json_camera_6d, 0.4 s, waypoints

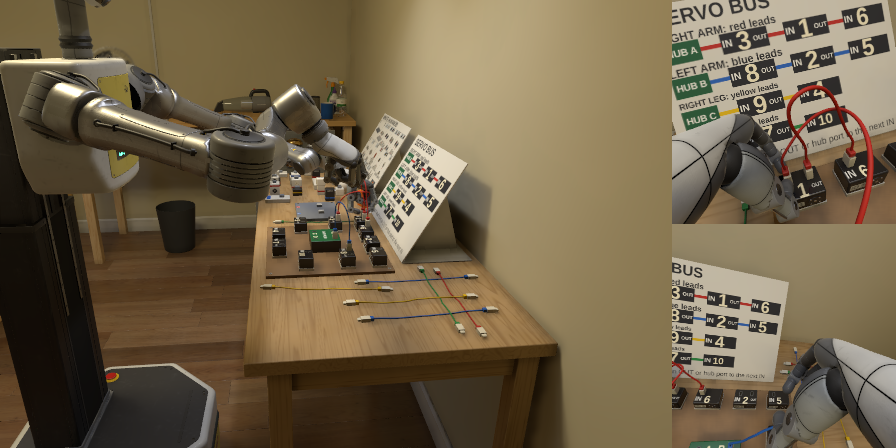R 21 -95 1168, 1 77 63, 96 17 -22, 13, tips 16 30 122, 18 71 123, 7 47 80, -11 43 72. L 80 -31 1450, 6 100 -6, -98 5 -20, 2, tips 18 -39 121, 19 -65 124, 7 -48 68, -11 -47 60. Base. Camera 1285, 1 -94 -35
{"right": {"position": [0.021, -0.095, 1.168], "rotation": [0.280, -0.611, 0.741, 0.960, 0.169, -0.224], "gripper": 0.013, "thumb": [0.016, 0.030, 0.122], "index": [0.018, 0.071, 0.123], "middle": [0.007, 0.047, 0.080], "ring": [-0.011, 0.043, 0.072]}, "left": {"position": [0.080, -0.031, 1.450], "rotation": [0.201, -0.069, -0.977, -0.978, 0.047, -0.204], "gripper": 0.002, "thumb": [0.018, -0.039, 0.121], "index": [0.019, -0.065, 0.124], "middle": [0.007, -0.048, 0.068], "ring": [-0.011, -0.047, 0.060]}, "base": [0.000, 0.000, 0.000]}

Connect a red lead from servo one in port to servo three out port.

{"right": {"position": [0.016, -0.070, 1.116], "rotation": [0.558, -0.482, 0.675, 0.829, 0.284, -0.482], "gripper": 0.013, "thumb": [0.016, 0.030, 0.122], "index": [0.018, 0.071, 0.124], "middle": [0.007, 0.047, 0.080], "ring": [-0.011, 0.043, 0.072]}, "left": {"position": [0.076, -0.079, 1.460], "rotation": [0.200, -0.070, -0.977, -0.978, 0.047, -0.204], "gripper": 0.013, "thumb": [0.017, -0.030, 0.121], "index": [0.018, -0.072, 0.123], "middle": [0.007, -0.047, 0.074], "ring": [-0.011, -0.046, 0.066]}, "base": [0.000, 0.000, 0.000]}
